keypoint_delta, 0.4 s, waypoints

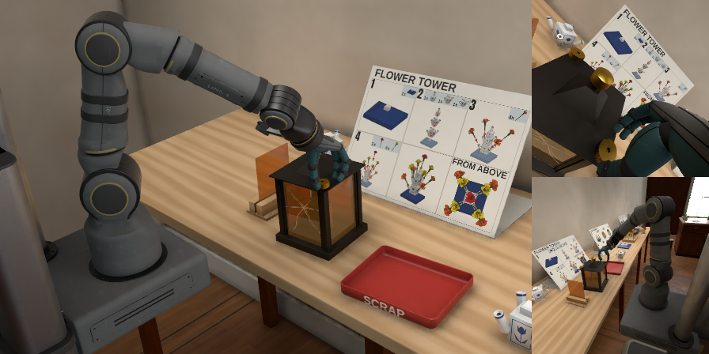R 61 615 1178, 0 100 0, 80 0 60, 39, tips 13 13 104, 20 64 105, 6 65 105. Base. Camera 793, -4 45 89, 100 10 0

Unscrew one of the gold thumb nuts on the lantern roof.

R526500520504501503497500498t501501500i500500500m500500500 B500500500
